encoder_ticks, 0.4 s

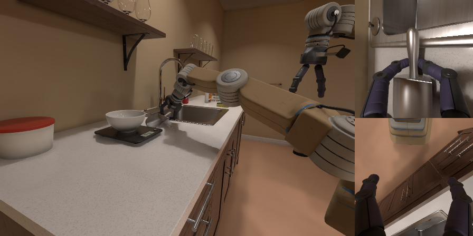R joints 168 -18 -129 59 26 96 168, 279 55 1095, 0 0 -100, 0 100 0, 126, tips 0 -74 146, 0 74 147. L joints 117 4 121 27 50 18 -94, 724 426 937, 68 14 -72, -50 -63 -59, 8, tips 0 12 145, 0 -13 145. Torso joints 312. Camera -121 669 1137, 91 -34 -23, -34 -94 3
3963,1843,575,2724,2341,3143,3964,126,0,-74,146,0,74,147,3377,2098,3419,2359,2619,2255,983,8,0,12,145,0,-13,145,312

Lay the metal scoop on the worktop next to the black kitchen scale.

3963,1842,575,2724,2341,3143,3964,126,0,-74,146,0,74,147,3377,2099,3419,2360,2619,2254,983,12,0,15,145,0,-16,146,312
